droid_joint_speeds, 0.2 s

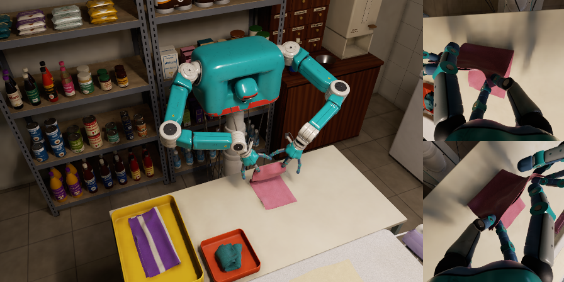R joints 55 43 -69 106 72 -57 68, 410 -72 137, 6 47 -88, 100 1 7, 0, tips 0 -4 125, 76 0 122, 0 9 128, -75 0 122. L joints 65 35 -75 87 93 -66 16, 428 66 131, -18 -35 -92, -75 66 -11, 0, tips 0 3 124, 75 0 122, 0 -9 128, -75 0 122. Torso joints 574. Base. Camera 1444 -677 1307, -72 26 -64, 36 93 -2

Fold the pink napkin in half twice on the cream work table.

[0.06, -0.18, 0.00, -0.57, 0.44, -0.05, -0.53, 1.00, 0.000, 0.000, 0.000, 0.000, 0.000, 0.000, 0.000, 0.000, 0.000, 0.000, 0.000, 0.000, 0.06, -0.21, -0.05, -0.50, 0.13, -0.11, -0.27, 1.00, 0.000, 0.000, 0.000, 0.000, 0.000, 0.000, 0.000, 0.000, 0.000, 0.000, 0.000, 0.000, 0.002, 0.000, 0.000, 0.00]
